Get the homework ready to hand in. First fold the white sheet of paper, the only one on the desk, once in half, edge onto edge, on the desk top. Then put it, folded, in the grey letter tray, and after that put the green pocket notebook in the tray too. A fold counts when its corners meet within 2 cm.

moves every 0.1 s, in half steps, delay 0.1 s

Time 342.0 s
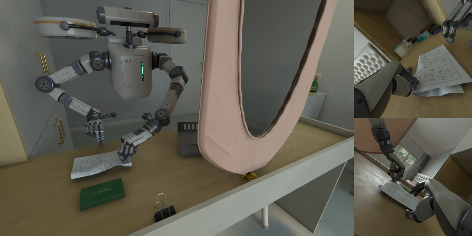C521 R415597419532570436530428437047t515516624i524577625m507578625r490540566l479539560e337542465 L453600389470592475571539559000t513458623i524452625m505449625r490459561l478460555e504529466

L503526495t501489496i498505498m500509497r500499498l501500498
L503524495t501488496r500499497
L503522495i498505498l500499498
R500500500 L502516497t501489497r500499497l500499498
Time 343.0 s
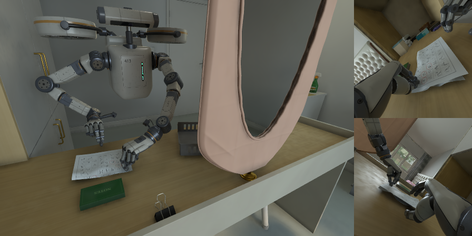C521 R415597419532570436531428437047t515516624i524577625m507578625r490540566l479539560e337542465 L454606388471592475571539559000t515456624i525452625m506451626r490457556l478458551e498536466

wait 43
R496504485500502500500
R491510470497506501500t500504500i500498500m500498500r500500499l500501499
R488514456496508499500t499500500i500499500m499500500r499500500l500501500
R484518448497508498500t500504500i500497500m500498500
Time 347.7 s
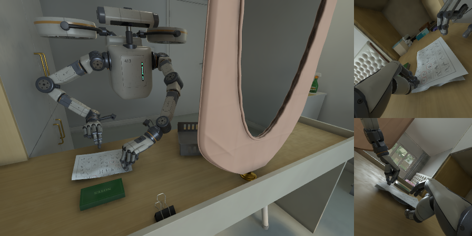C521 R414598415530569434529428437046t515517624i524577625m507578625r490540566l479539559e338543464 L454606388471592475571539559000t515456624i525452625m506451626r490457556l478458551e498536466

R488516446498508499500t500499500i499500500r500500501
R494512451498506499500i500501500
R503506459i500501500
R509502468
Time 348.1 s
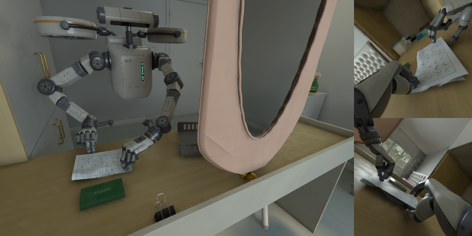C521 R412601403527567431525426438044t515518624i523576625m507576625r490540566l479540560e340546463 L454606388471592475571539559000t515456624i525452625m506451626r490457556l478458551e498536466

R512500472
R513500473
R518500483
R524500497
